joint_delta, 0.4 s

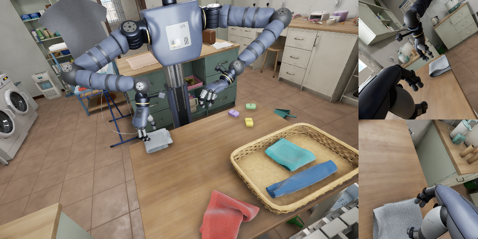R joints 51 69 -82 131 36 -85 114, 383 -294 85, -13 17 -98, 68 -70 -21, 50, tips 15 15 124, 24 79 125, 6 79 125, -10 40 66, -22 39 59. L joints 82 45 -120 120 2 -3 65, 380 2 133, 7 -42 -91, -16 89 -42, 30, tips 15 -25 124, 24 -69 125, 7 -69 125, -10 -40 66, -21 -39 59. Torso joints 817. Base. Camera 1017 -300 584, -78 19 -59, 34 93 -15

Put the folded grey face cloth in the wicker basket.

R477495522475541463616505t500498500i500502500m500502500r500500500l500500499 L500500500500500500500501t500500500i500500500m500501500r500500500l500500500 B500500500
